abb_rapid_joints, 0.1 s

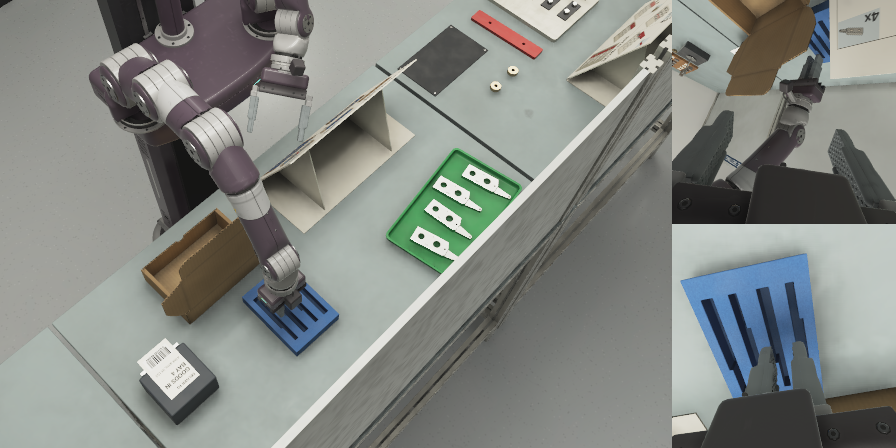R joints 5 59 10 76 1 34 -4, 540 -229 86, 0 1 -100, -2 -100 -1, 18. L joints -26 -12 26 139 -51 -32 -141, 330 -44 349, 43 -66 -61, 74 64 -18, 94. Torso joints 847. Base. Camera 1023 -636 1578, -32 37 -87, 71 70 4
T_ROB_R: MoveAbsJ [5.0,59.4,10.5,75.6,0.7,34.2,-4.1], vmax, fine, tool0;
T_ROB_R: g_MoveTo 18.0;
T_ROB_L: MoveAbsJ [-26.0,-11.8,25.7,139.3,-51.0,-31.7,-141.0], vmax, fine, tool0;
T_ROB_L: g_MoveTo 94.0;
Set_torso [847.5];
Set_base [0.0,0.0,0.0];

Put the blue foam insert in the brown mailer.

T_ROB_R: MoveAbsJ [5.3,61.7,11.4,74.7,0.7,31.8,-4.5], vmax, fine, tool0;
Set_base [0.1,-0.1,0.0];
